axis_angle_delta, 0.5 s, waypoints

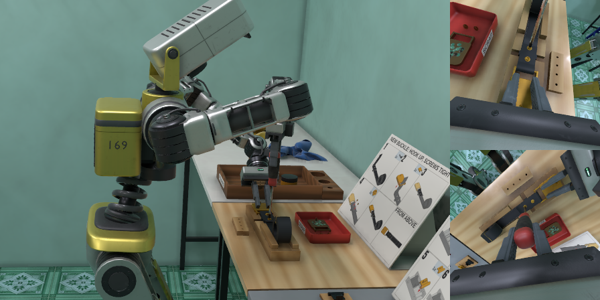R 370 129 1016, 0 0 -100, 39 92 0, 28. L 369 219 853, 1 -77 -64, -100 -1 0, 22. Base. Camera -74 -1634 1528, 16 95 -26, 99 -15 6

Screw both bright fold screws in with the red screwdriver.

right position: 0.1 0.0 -0.5; rotation: 0.00 -0.01 -1.00 9.9; gripper: 1.8
left position: -0.1 0.0 -0.3; rotation: 0.76 0.39 -0.52 0.4
base: 0.0 0.0 0.0
